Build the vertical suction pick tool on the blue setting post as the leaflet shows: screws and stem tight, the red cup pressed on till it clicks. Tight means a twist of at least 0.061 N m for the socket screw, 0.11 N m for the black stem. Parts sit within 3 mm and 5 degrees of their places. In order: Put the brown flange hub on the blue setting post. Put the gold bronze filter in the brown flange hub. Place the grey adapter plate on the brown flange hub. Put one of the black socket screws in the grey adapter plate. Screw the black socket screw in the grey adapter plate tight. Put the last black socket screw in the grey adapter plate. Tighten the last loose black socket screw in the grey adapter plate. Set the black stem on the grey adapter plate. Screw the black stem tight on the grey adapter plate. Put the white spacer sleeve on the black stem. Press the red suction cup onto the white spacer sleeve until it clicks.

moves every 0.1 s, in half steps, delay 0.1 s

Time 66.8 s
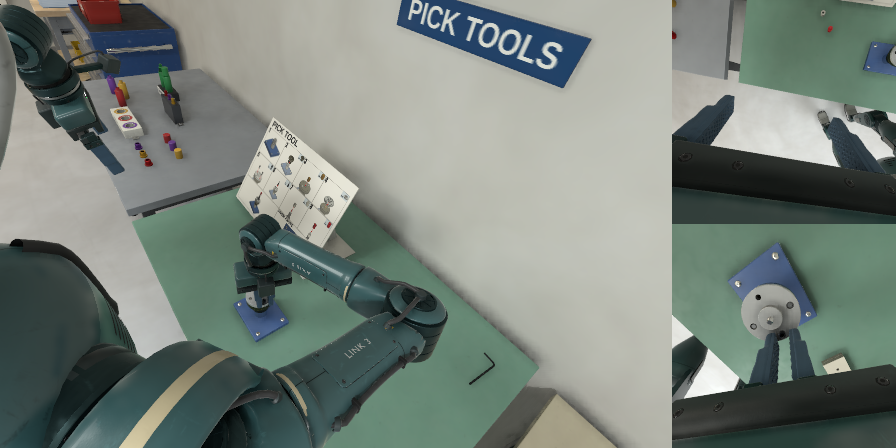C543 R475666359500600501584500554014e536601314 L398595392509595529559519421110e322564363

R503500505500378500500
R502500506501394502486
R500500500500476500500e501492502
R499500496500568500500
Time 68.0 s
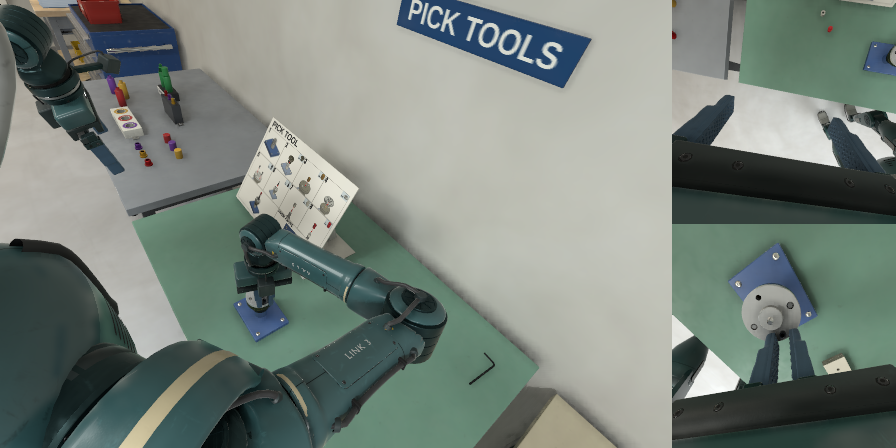C543 R475666359500600500584500554014e536601314 L398595392509595529559519421110e322564363

R503500505500380500500
R503500505501396502486
R500500500500476500500
R499500496500566500500
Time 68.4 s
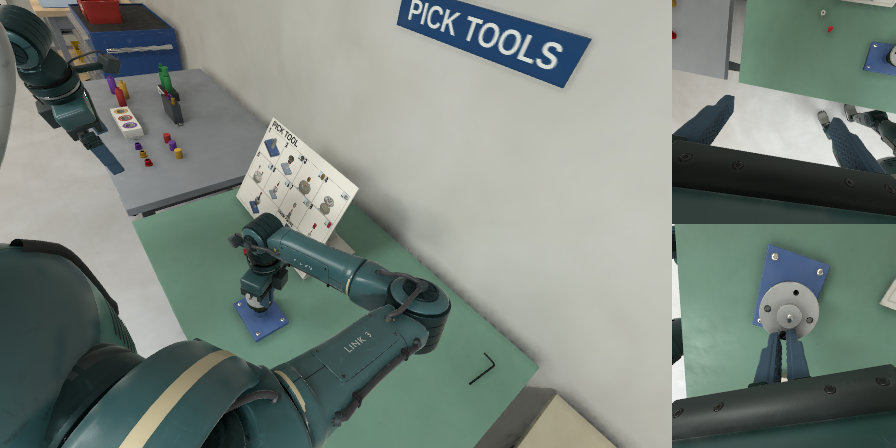C543 R476666360500600500534500594007e536599315 L397595392509595529559519421110e322564363

R497500495500612500500
R495500497500622500500
R493500498499624498500
R493500498500608500514
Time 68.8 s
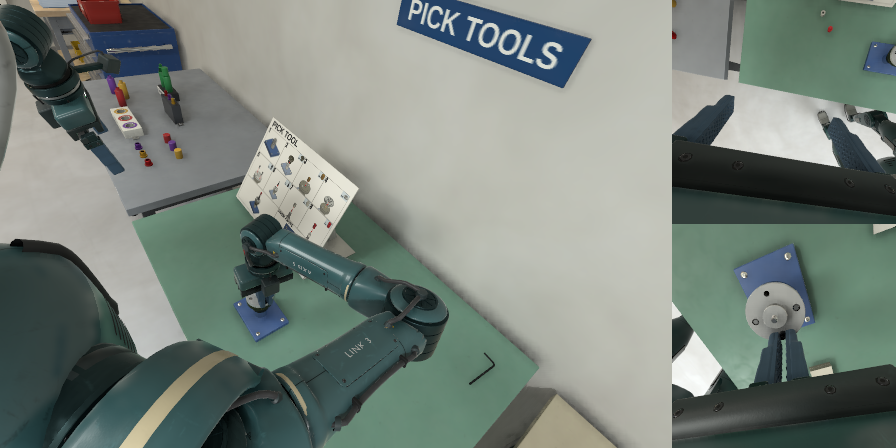C543 R475666359500600500591500542007e536602314 L398595392509595529559519421110e322564363

R499500498500522500507e502496499
R504500501500432500500
R507500502500388500500
R505500503500378500500
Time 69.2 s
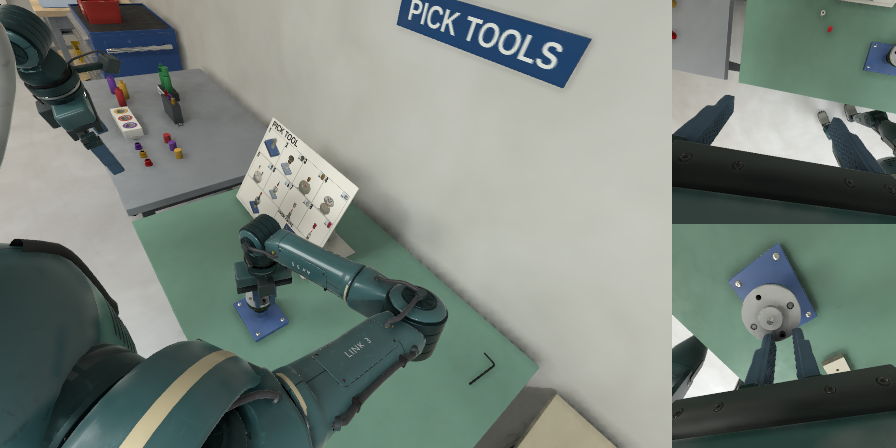C543 R475666359500600500584500554021e536601315 L398595392509595529559519421110e322564363

R503500505500378500500
R503500505500392500485
R501500502500478500500
R499500496500568500500
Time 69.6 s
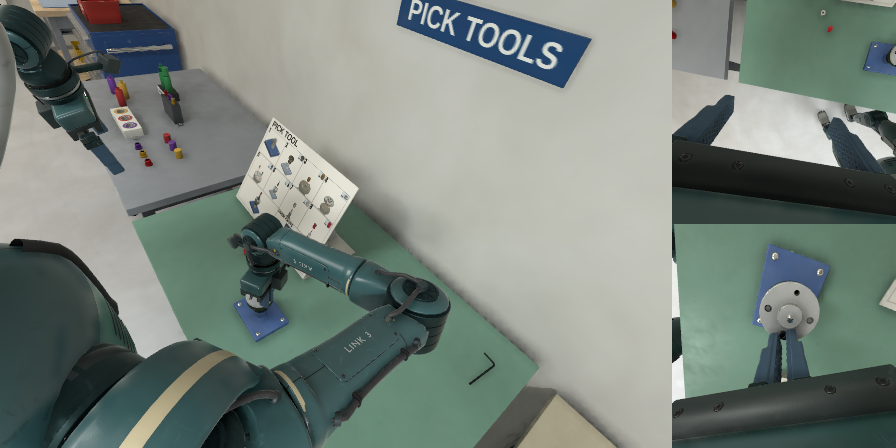C543 R476666359500600500539500592007e536599315 L398595392509595529559519421110e322564363

R497500495500612500500
R495498495500622500500e499514496
R493498498500622500500
R493500498500612500500
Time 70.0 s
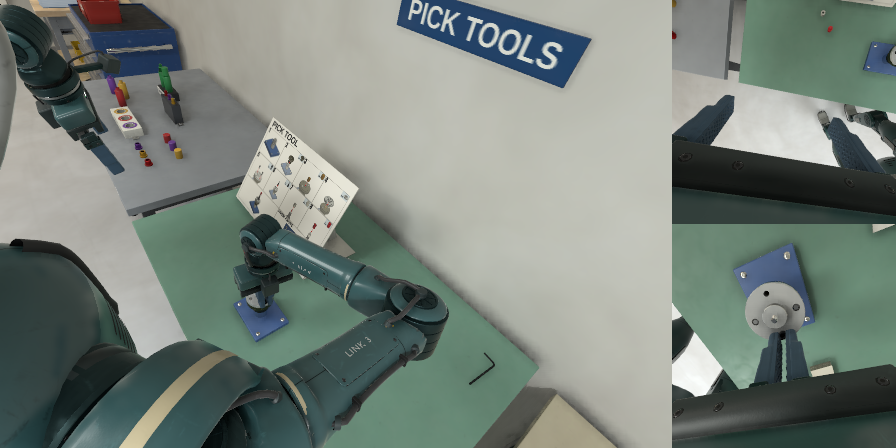C543 R475666359500600500595500531007e535602314 L398595392509595529559519421110e322564363

R496500499500572500500
hold
R500498500500504500500
hold
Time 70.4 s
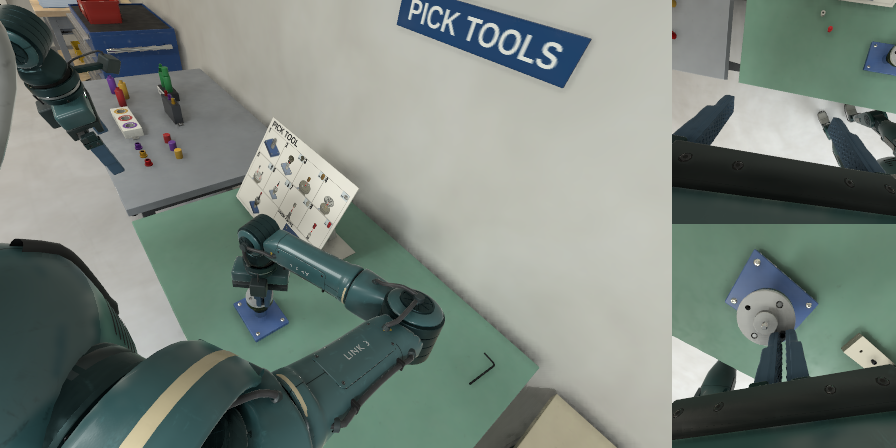C543 R474666358500600500600500499007e535604314 L398595392509595529559519421110e322564363

R500500500500492500514
R504500501500450500507
R506500500500406500500
R507500502500384500500
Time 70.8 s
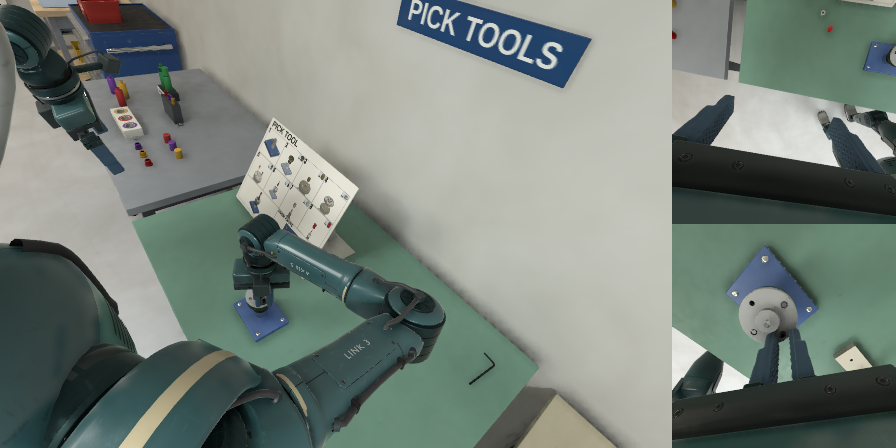C543 R475666358500600500594500534014e535602314 L398595392509595529559519421110e322564363

R505500505501378502500
R503500505501378502500e502478506
R503500505500394500486
R500500500500478500500
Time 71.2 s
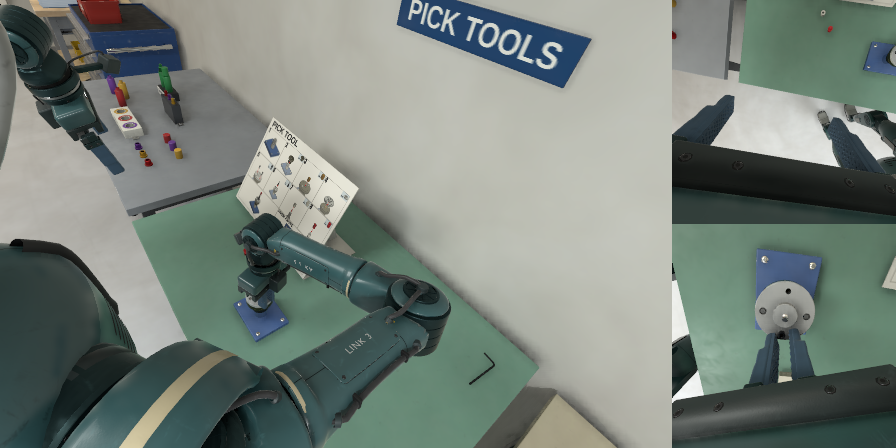C543 R476666359500600500536500593008e536598315 L398595392509595529559519421110e322564363

R499500496500568500500
R497500495500614500500
R495500495500622500500
R493500498500620500500
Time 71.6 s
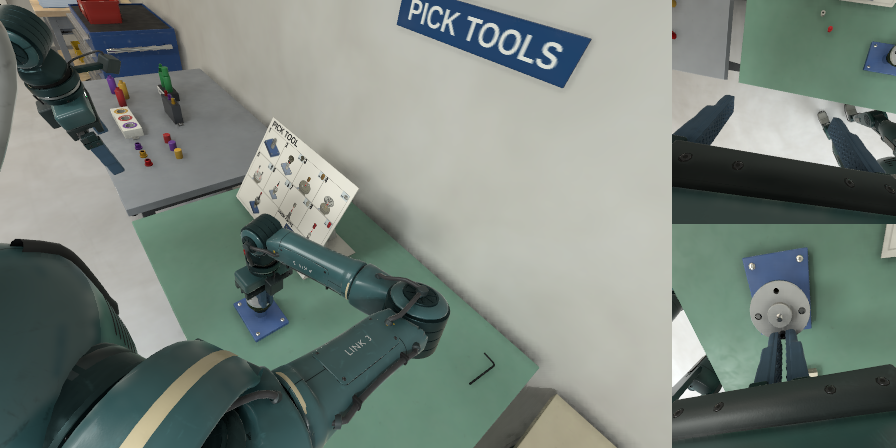C543 R475666359500600501586500551007e536602314 L398595392509595529559519421110e322564363

R493500498500604500514
R498500501500522500507
R504500501500434500500e503482503
R507500502500388500500
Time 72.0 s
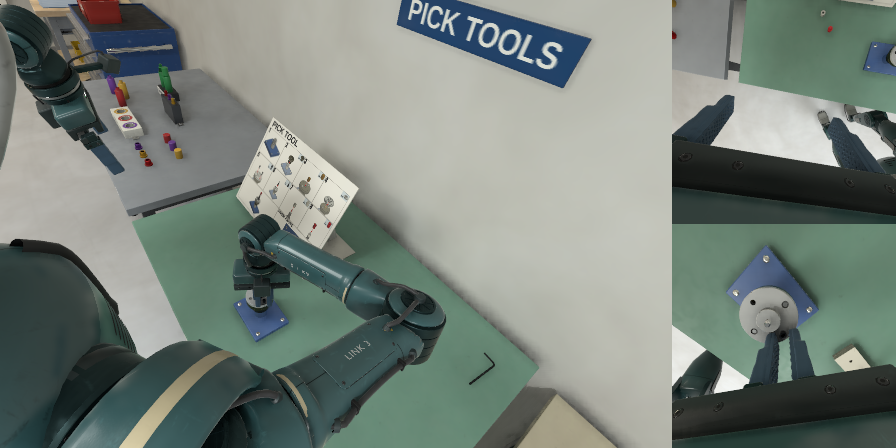C543 R475666359500600500594500534014e535602314 L398595392509595529559519421110e322564363

R505500505500378500500
R503500505500378500500
R503500505500394500486
R502500501500476500500
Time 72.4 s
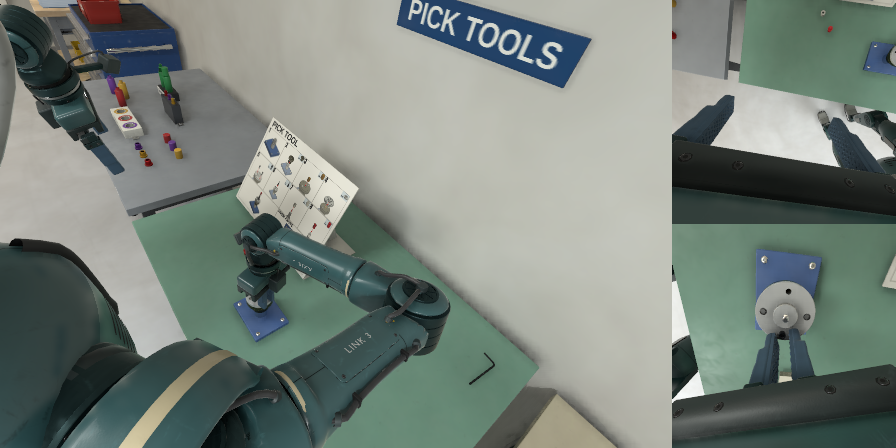C543 R476666359500600500536500593008e536598315 L398595392509595529559519421110e322564363

R499500496500568500500
R497500495500614500500
R495500495500620500500
R495500497500622500500e498512499
